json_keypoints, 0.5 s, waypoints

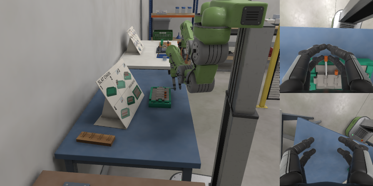R 206 -687 164, 0 0 -100, -51 86 0, 64, tips 18 -40 147, 18 40 147, -18 40 147, -18 -40 147. L 221 -309 63, -17 -1 -99, -12 99 1, 0, tips 18 6 146, 18 -7 146, -18 -13 147, -18 11 147. Base. Camera 149 1077 672, 21 -88 -43, -97 -23 -2
{"right": {"points": [205.5, -687.2, 283.7, 227.2, -722.9, 163.7, 184.8, -650.7, 163.8], "thumb": [18.4, -39.7, 146.6], "index": [18.4, 40.0, 146.8], "middle": [-18.4, 39.7, 146.9], "ring": [-18.4, -39.7, 146.6]}, "left": {"points": [241.6, -308.5, 181.2, 220.3, -299.5, 63.1, 222.7, -319.3, 62.8], "thumb": [18.1, 6.1, 145.7], "index": [18.4, -7.0, 145.6], "middle": [-18.4, -12.7, 146.6], "ring": [-18.4, 11.3, 147.3]}, "base": [0.0, 0.0, 0.000]}

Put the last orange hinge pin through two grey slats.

{"right": {"points": [205.4, -686.0, 284.6, 227.1, -721.7, 164.5, 184.6, -649.4, 164.6], "thumb": [18.4, -39.5, 146.6], "index": [18.4, 40.3, 146.8], "middle": [-18.4, 39.6, 146.8], "ring": [-18.4, -39.0, 146.4]}, "left": {"points": [241.4, -307.4, 171.0, 220.3, -300.1, 52.7, 222.7, -320.0, 52.7], "thumb": [18.1, 4.1, 144.8], "index": [18.4, -3.6, 144.2], "middle": [-18.4, -6.5, 144.7], "ring": [-18.4, 4.5, 144.9]}, "base": [-0.3, -0.1, 0.000]}
